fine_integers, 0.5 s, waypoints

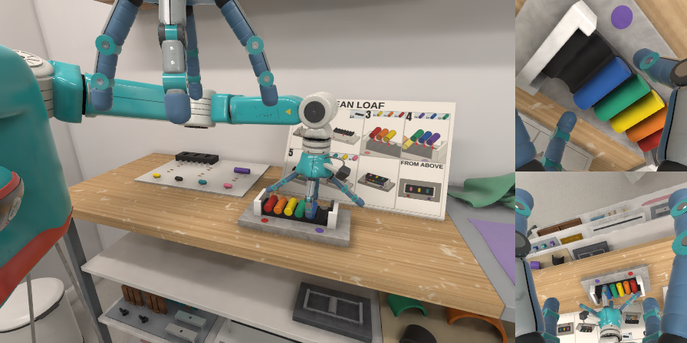R 355 -3 327, 0 0 -100, 0 100 0, 126, tips 0 -73 123, 72 0 123, 0 72 123, -72 0 123. L 579 259 58, 0 0 -100, -47 -88 0, 73, tips 0 43 123, 103 0 101, 0 -43 123, -104 0 100. Base. Camera 381 -248 348, 13 92 -37, 99 -14 -1
35483,-286,32703,7,-31391,-6,12610,0,-7256,12322,7237,0,12328,0,7238,12328,-7237,0,12328,57915,25866,5825,30419,-7658,-7,7274,0,4289,12340,10348,0,10093,0,-4324,12342,-10403,0,10025,0,0,0

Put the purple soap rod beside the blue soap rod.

35469,-302,32717,8,-31404,-9,12610,0,-7253,12323,7235,0,12329,0,7235,12329,-7235,0,12329,53914,28452,10205,31121,-4033,19,7294,0,4344,12376,10386,0,10057,0,-4374,12340,-10566,0,9835,24,5,1
